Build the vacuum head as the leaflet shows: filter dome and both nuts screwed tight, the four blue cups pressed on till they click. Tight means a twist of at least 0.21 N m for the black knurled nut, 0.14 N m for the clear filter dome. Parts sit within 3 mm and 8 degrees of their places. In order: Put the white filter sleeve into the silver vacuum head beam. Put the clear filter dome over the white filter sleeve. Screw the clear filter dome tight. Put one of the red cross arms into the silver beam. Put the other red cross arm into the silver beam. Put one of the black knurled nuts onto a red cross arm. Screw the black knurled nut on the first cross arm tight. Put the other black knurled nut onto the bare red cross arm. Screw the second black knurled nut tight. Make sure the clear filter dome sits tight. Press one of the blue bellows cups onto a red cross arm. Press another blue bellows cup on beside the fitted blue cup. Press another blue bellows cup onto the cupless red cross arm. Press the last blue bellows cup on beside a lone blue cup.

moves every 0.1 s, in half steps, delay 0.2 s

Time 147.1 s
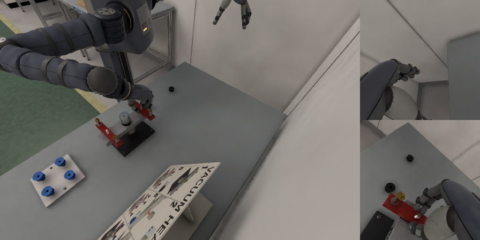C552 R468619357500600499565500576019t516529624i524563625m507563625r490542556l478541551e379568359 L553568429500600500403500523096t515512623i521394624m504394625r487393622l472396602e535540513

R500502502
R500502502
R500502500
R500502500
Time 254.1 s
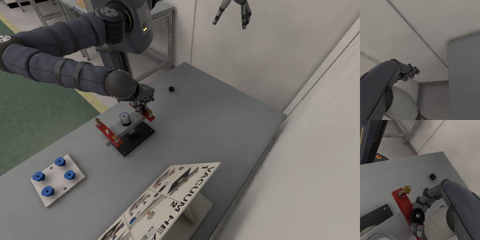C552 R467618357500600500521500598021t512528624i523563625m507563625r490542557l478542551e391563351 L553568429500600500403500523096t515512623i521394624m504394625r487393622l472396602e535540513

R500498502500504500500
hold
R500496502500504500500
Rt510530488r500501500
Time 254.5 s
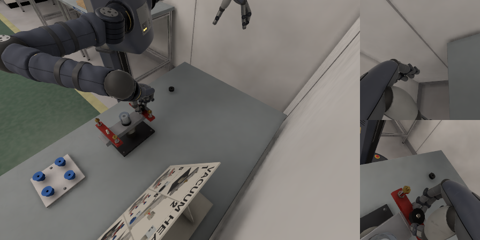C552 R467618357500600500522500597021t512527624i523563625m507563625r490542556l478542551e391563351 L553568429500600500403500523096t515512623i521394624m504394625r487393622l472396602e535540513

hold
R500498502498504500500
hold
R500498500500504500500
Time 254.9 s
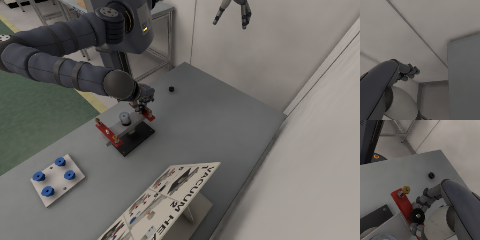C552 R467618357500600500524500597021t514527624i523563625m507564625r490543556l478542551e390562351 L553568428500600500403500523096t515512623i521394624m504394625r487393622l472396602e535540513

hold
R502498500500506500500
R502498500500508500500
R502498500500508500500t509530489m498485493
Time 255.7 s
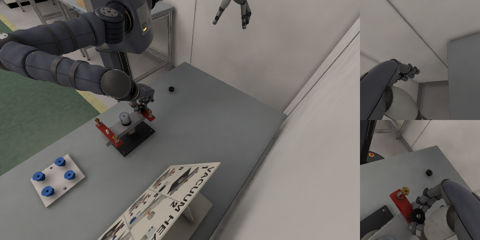C552 R467618357499600499531501595020t515528624i523563625m505564625r490543556l478542551e389562352 L553568429500600500403500523096t515512623i521394624m504394625r487393622l472396602e535540513

R504498498500504500500
R504498498500504498500
hold
R504498500498504500500
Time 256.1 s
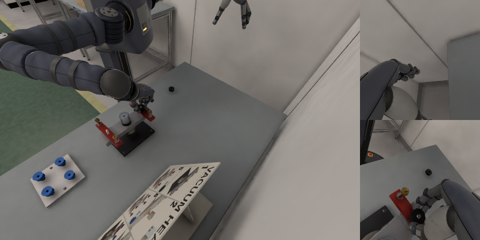C552 R467618357499600500532500595020t515528624i523562625m505564625r490543556l478542551e388562353 L553568429500600500403500523096t515512623i521394624m504394625r487393622l472396602e535540513

R504498500498506500500
hold
R502500500500500500500
hold
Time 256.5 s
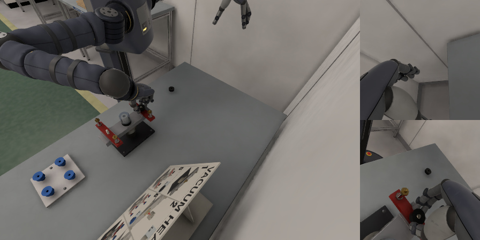C552 R467618357499600499534501594020t515528624i523562625m505564625r490543556l478542551e388562353 L553568429500600500403500523096t515512623i521394624m504394625r487393622l472396602e535540513

hold
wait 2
R502500500500504500500
hold
R502500500500506500500
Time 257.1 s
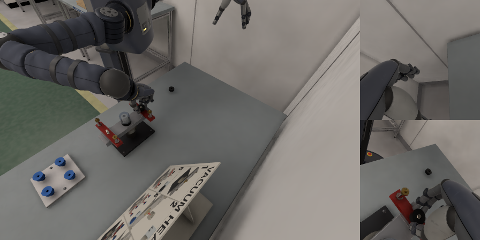C552 R467618357499600500533501594020t515528624i523562625m505564625r490543556l478542551e388562353 L553568429500600500403500523096t515512623i521394624m504394625r487393622l472396602e535540513

R502500500500508500500
hold
R502500500500506500500
hold
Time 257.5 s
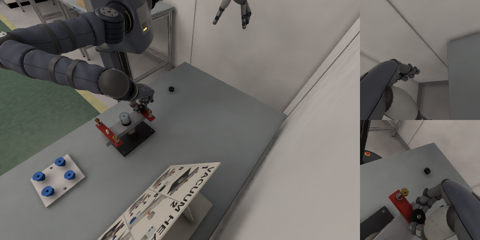C552 R467618357499600500536501593020t515528624i523562625m505564625r490543556l478542551e387561353 L553568429500600500403500523096t515512623i521394624m504394625r487393622l472396602e535540513

R504500500498504500500
hold
R502500500500504500500
hold
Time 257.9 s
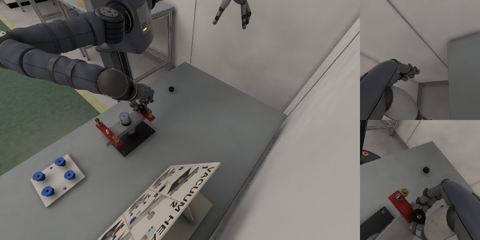C552 R467618357499600499538501593020t515528624i523562625m505564625r490543556l478542551e387561354 L553568429500600500403500523096t515512623i521394624m504394625r487393622l472396602e535540513

R502500500500504500500
hold
hold
hold
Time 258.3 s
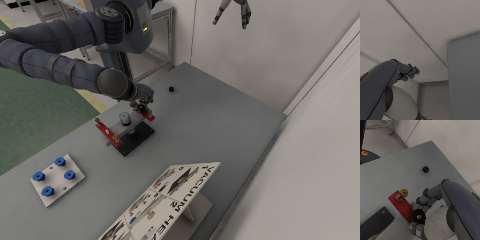C552 R467618358499600499539501592020t514528624i523561625m505564625r490543556l478542551e387561354 L553568429500600500403500523096t515512623i521394624m504394625r487393622l472396602e535540513

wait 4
Rt505517495i499493497m500491496
Rt500502500i500499500m500499500
Rt500499500i500501500m500501500
Rt501498500i500503500m500502500
Rt501497500i499504500m500503500
R502500500t501494500i500508500m500507500r500499502l500499501
Rt501491500i500514500m500510500r500497503l500498503
Rt501494500i500510500r500498506l501498506
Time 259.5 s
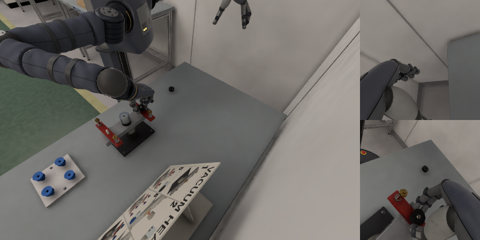C552 R467618357499600499540501592027t514524624i523566625m505567626r490543556l478542551e387561354 L553568429500600500403500523096t515512623i521394624m504394625r487393622l472396602e535540513

Ri500505500m501504500r500499505l500499504
Rl500500502
Rr500500502l500500502
Rr500500502
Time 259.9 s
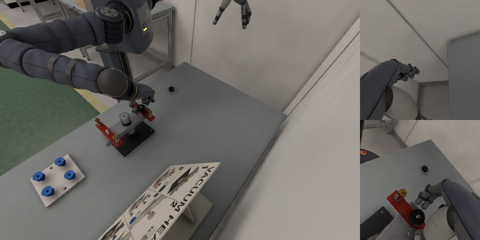C552 R467618358499600499540501592044t515517624i523576625m506576626r490540562l478540556e387561354 L553568429500600500403500523096t515512623i521394624m504394625r487393622l472396602e535540513

Rr500500502
Rr500500502l501500501
Rr500500502l501500501
R500494500
R500484500l500499501
R500470500500500498500
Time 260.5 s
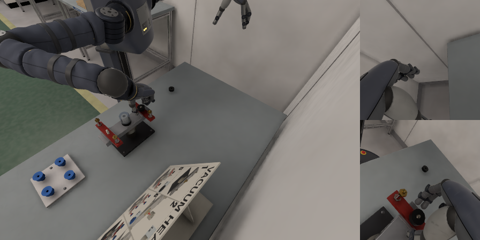C552 R467617357499600499540501592044t515517624i523576625m506576626r490540566l479540559e387561354 L553568429500600500403500523096t515512623i521394624m504394625r487393622l472396602e535540513

R500458500
R502450504500498500500t500499500i500502500m500502500
R505448514500494500500
R514460531500488498500t500494500i500506500m500507500
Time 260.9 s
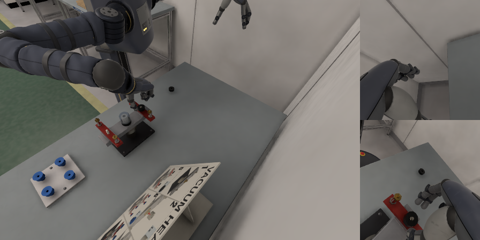C552 R467609358500600499539501592044t515517624i523576625m506576626r490540566l478539559e386561354 L553568429500600500403500523096t515512623i521394624m504394625r487393622l472396602e535540513

R524486552502480500500t500494500
R531502565502476500500i500504500
R535508569500474500500
R535508569500472500500
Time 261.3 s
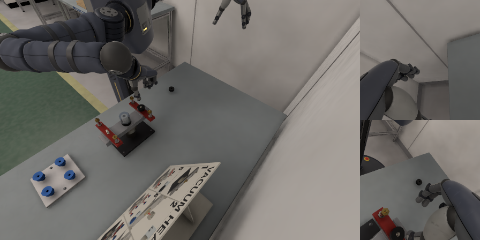C552 R472604368500600500526500596056t515512624i523582625m507583626r490540566l478539559e392562350 L553568429500600500403500523096t515512623i521394624m504394625r487393622l472396602e535540513

R533510569500472500500
R531510569500474500500
R529508570500474500500
R529512570502476500500
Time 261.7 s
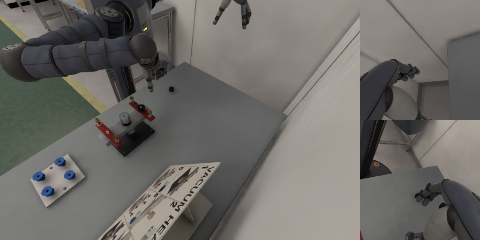C552 R480606383500600499506501600057t515511624i523582625m507583626r490540566l478539559e406566343 L553568429500600500403500523096t515512623i521394624m504394625r487393622l472396602e535540513

R529522566502478498500
R527534560500482498500
R528544554500484500500
R530550550500486500500
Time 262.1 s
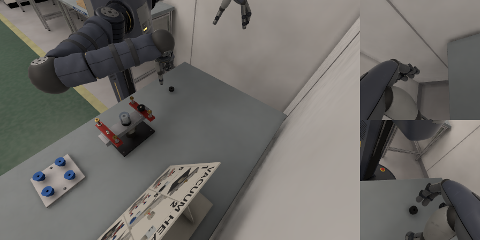C552 R486611397500600499489501599057t515511624i523582625m507583626r490540566l478539559e423571338 L553568429500600500403500523096t515512623i521394624m504394625r487393622l472396602e535540513

R530552550500488500500
R526548548502488498500
R521540540502490498500e550520504
R514532531500492498500
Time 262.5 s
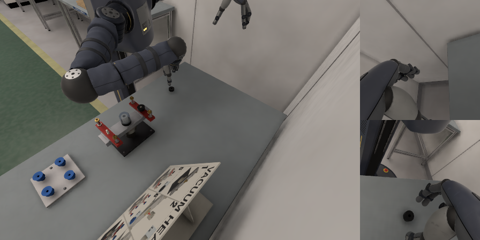C552 R492622408500600500479500598057t515511624i523582625m507583626r490540566l478539559e439579338 L553568429500600500403500523096t515512623i521394624m504394625r487393622l472396602e535540513

R510520523
R507512515500498500500
R504504506500498500500
hold
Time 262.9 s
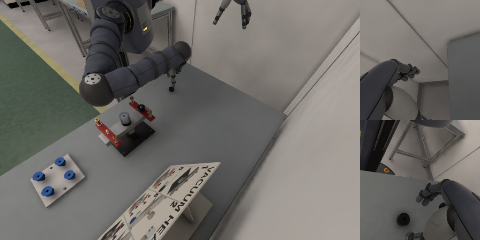C552 R495628414500600500475500597057t515511624i523582625m507583626r490540566l478539559e446581339 L553568429500600500403500523096t515512623i521394624m504394625r487393622l472396602e536540513

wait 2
R500500500
Rt500498501i500503501m499496499
Rt500491501i497511501m499479490
Rt500484500i494518500m499465471
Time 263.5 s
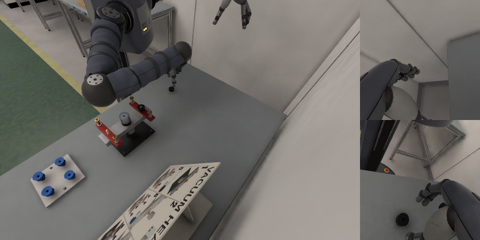C552 R495628414500600500474500597058t515510625i523583626m506583625r490540566l478539559e447581339 L553568429500600500403500523096t515512623i521394624m504394625r487393622l472396602e536540513

Rt500481498i494519498m500467456
Rt500485498i494512497m501481464
Ri497505498
Rm500498493
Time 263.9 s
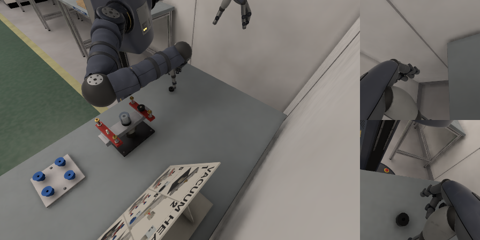C552 R495628414500600500474500597068t515491624i517604625m506544584r490540566l478539559e447581339 L553568429500600500403500523096t515512623i521394624m504394625r487393622l472396602e536540513

Rm500500495
Rt500507501i500497501
R498504500t500516501i500489501
R498508500t500516501i500488501
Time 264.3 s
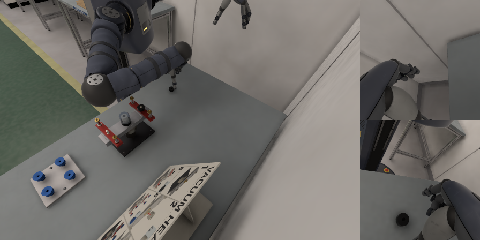C552 R495628414500600500474500597069t515489623i515604624m506543575r490540566l478539559e447581339 L553568429500600500403500523096t515512623i521394624m504394625r487393622l472396602e536540513

R498510502t500513500i500488500
R500510502t500513500i500489500
R500512502t500508500i500488500
R500512502t500508500i500489500
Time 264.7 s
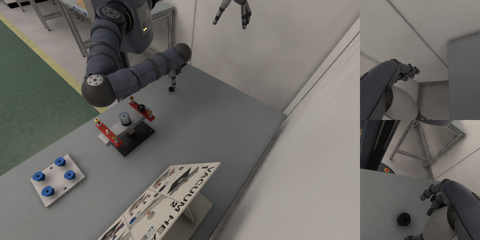C552 R495630414500600500474500597043t515508624i515589625m506543575r490540566l478539559e446582339 L553568429500600500403500523096t515512623i521394624m504394625r487393622l472396602e536540513

R498510500i500496500
R498510500t500501500i500499500
R498512502t500509499i500491499m500500498r500500498l501501499
R498512502t500499500i500498500m500500499r500499500l501500500
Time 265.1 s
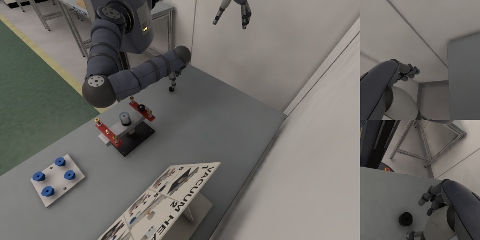C552 R495632414500600500474500597031t515515624i515580626m506543575r490540566l478539559e446583339 L553568429500600500403500523096t515512623i521394624m504394625r487393622l472396602e536540513

R498510500t500509499i500490499m500500498r500500499l500500499
R500508500t500497500i500503500m500500501r500500501l500500501
R500508500
R500510500
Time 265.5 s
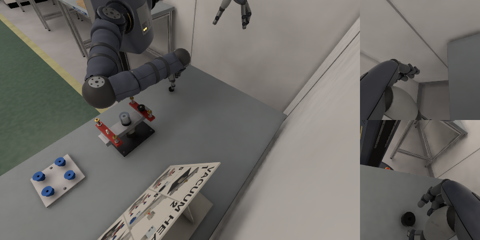C552 R494635414500600500474500597022t515521624i516572625m506543573r490540565l479539559e446583339 L553568429500600500403500523096t515512623i521394624m504394625r487393622l472396602e536540513

R500512500
R498512502500498500500
R498510502
R500510500
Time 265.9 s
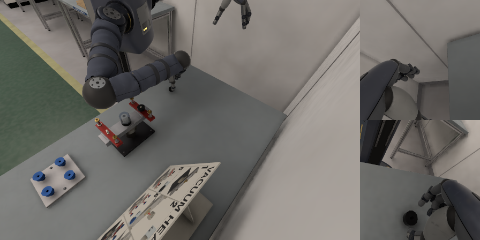C552 R494637414500600500474500596029t515516624i515577625m506543574r490540566l479539560e446584339 L553568429500600500403500523096t515512623i521394624m504394625r487393622l472396602e536540513

R500510500
R500510502
R498510502
R498512500
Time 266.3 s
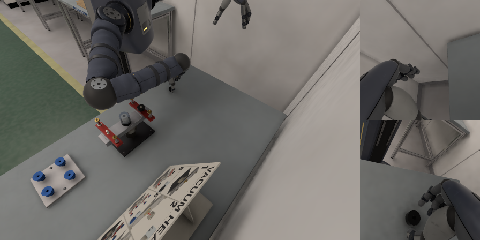C552 R494639414500600500474500596029t515516624i515577625m506543574r490540566l479539560e446585339 L553568429500600500403500523096t515512623i521394624m504394625r487393622l472396602e536540513

R500512500
R500510500
hold
hold
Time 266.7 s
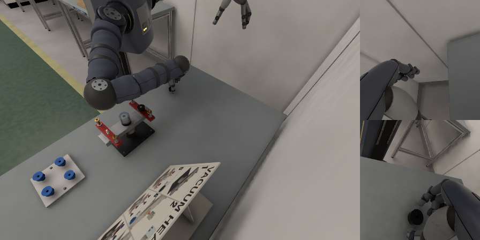C552 R494642414500600500473500596029t515516624i515577625m506543574r490540566l479539560e446586340 L553568429500600500403500523096t515512623i521394624m504394625r487393622l472396602e536540513

hold
R502502502t500505500i500496500
R502504500
hold
Rt500504500i500496500
hold
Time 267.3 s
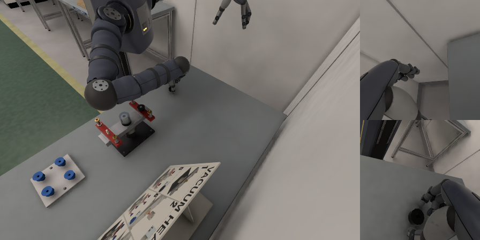C552 R494643414500600500473500596023t515520624i516574625m506543574r490540566l479539560e446586340 L553568429500600500403500523096t515512623i521394624m504394625r487393622l472396602e536540513

R500500502t500503500i500496500
Rt500503500i499496500
Rt500503500
Rt500503500i500496500
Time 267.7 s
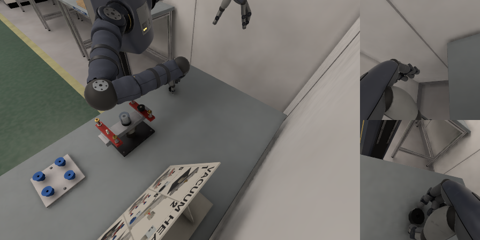C552 R494643414500600500474500596018t515524624i516570625m506543574r490540566l479539560e446586340 L553568429500600500403500523096t515512623i521394624m504394625r487393622l472396602e536540513

Rt500503500i500496500
Rt500503500i500496500
Rt499500500i500499500
Rt500504499i501495499m500500499r500500499l500500499
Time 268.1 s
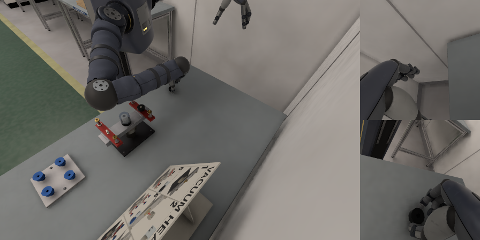C552 R494643414500600500473500596014t515526624i515567626m506543574r490540566l479539560e446586340 L553568429500600500403500523096t515512623i521394624m504394625r487393622l472396602e536540513

Rt500509498i501491498m500500497r500500497l500500497
R500498500t501511497i501490497l501500497
R498488500t501512497i501489497m500500497r500500497
R498476500m500500497r500500497l501501498
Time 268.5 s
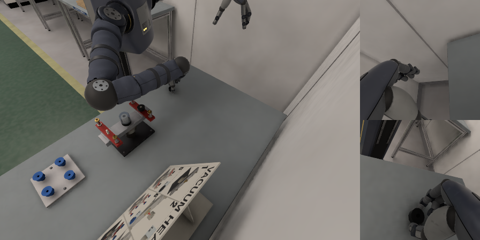C552 R494643414500600500473500596012t515527624i515566625m506543572r490540564l479539557e446586340 L553568429500600500403500523096t515512623i521394624m504394625r487393622l472396602e536540513

R498464500m500500497l501500498
R498452498m500500497r500500497l500500498
R497440490500502502500m500500497r500500497l500500498
R492434479
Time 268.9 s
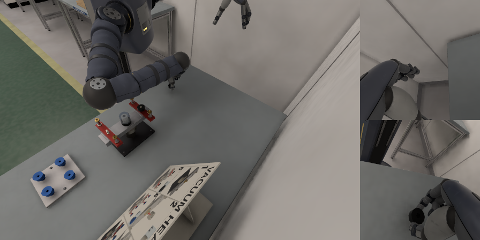C552 R494635414500600500474500596012t515527624i515565625m506543568r490540561l479540555e446584339 L553568429500600500403500523096t515512623i521394624m504394625r487393622l472396602e536540513

R479438464500506500500m500500497r500501497l500501498
R470446452500510500500
R470452448500510500500
R472454446500510502500t502511498m500501498r500501499l500501498
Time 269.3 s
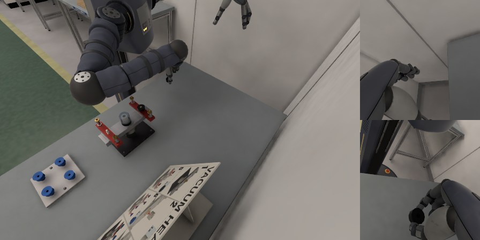C552 R490621407500600500478500598012t515528624i515565625m506543565r490541558l479540553e435577338 L553569429500600500403500523096t515512623i521394624m504394625r487393622l472396602e536540513

R474454446500512502500
R474454448500512500500
R472452448500510500500m500501499r499501499
R470452448500510502500
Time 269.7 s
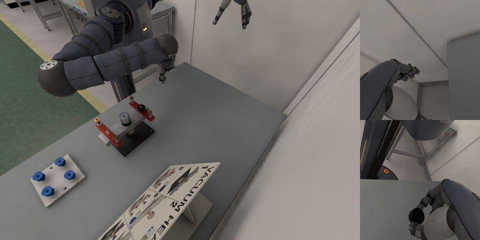C552 R484611395501600500487500599012t516527624i515565625m506544563r490542557l478541551e420570339 L553569429500600500403500523096t515512623i521394624m504394625r487393622l472396602e536540513

R470458446500510502500e445488514
R468466443500512500500e444490520
R464482441500512502500e440490521
R463496439500514502500
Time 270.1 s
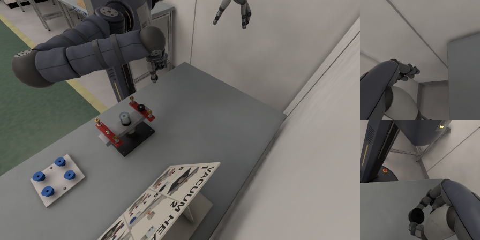C552 R477602383501600501495499600013t516527624i515565625m506545562r490542556l478541551e406566343 L553569429500600500403500523096t515512623i521394624m504394625r487393622l472396602e535540513

R461500437498514500500
R459500435498514502500
R461502435500514502500
R461504435500514500500
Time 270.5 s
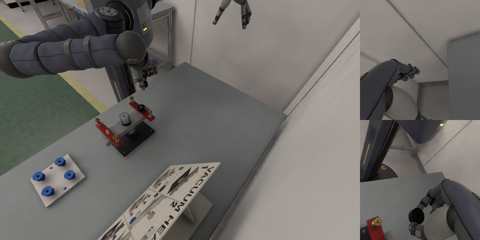C552 R468601369500600500506500600013t516527624i515565625m506545562r490542556l478541551e394563349 L553568429500600500403500523096t515512623i521394624m504394625r487393622l472396602e536540513

R459502435498514500500
R459498437498512502500
R459498437500512502500
R459498435500514500500
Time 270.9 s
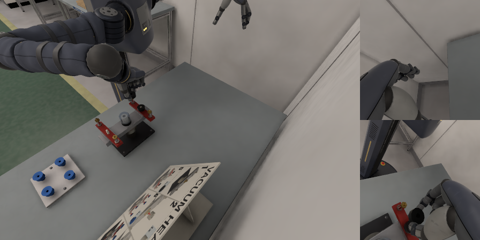C552 R459601354500600500516500599013t516527624i515565625m506545562r490542556l478541551e386561354 L553568429500600500403500523096t515512623i521394624m504394625r487393622l472396602e536540513

R457498435498514500500
R455498436498514502500
R457500435500514502500
R463504437500514500500
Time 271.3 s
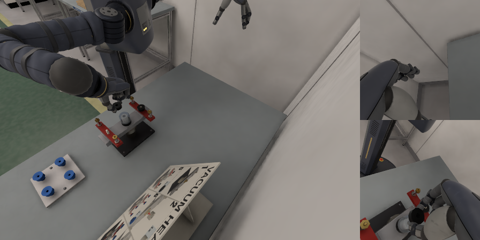C552 R449601340500600500527500596013t516527624i515565625m506545562r490542556l478541551e382560357 L553568429500600500403500523096t515512623i521394624m504394625r487393622l472396602e536540513

R472514452498510500500
R482524471t500511497r500501500
R491526487
R494522498
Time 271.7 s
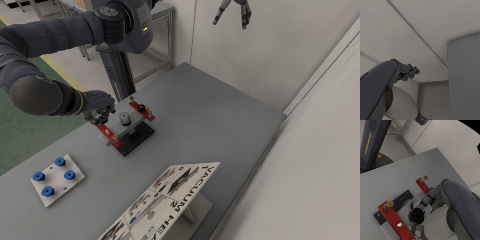C552 R443604329500600500533500594013t516527624i515565625m506545562r490542556l478541551e382560358 L553568429500600500403500523096t515512623i521394624m504394625r487393622l472396602e536540513

R496512500
hold
hold
hold
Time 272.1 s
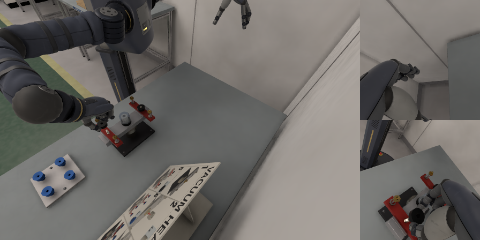C552 R442607329500600500533500594013t515528624i515565625m506545562r490543556l478541551e382561358 L553568429500600500403500523096t515512623i521394624m504394625r487393622l472396602e536540513

R502504502
R502510502
R502510500
R504508500
R504508500
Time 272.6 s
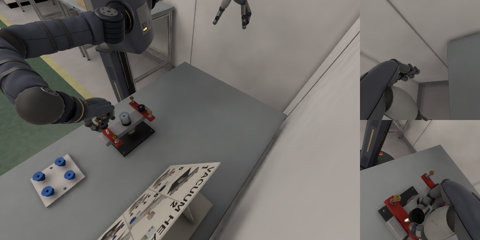C552 R442609329500600500533500594013t515528624i515566625m506545562r490543556l478541551e382561358 L553568429500600500403500523096t515512623i521394624m504394625r487393622l472396602e536540513

R502510500
R500510500
R500508500
R500506502
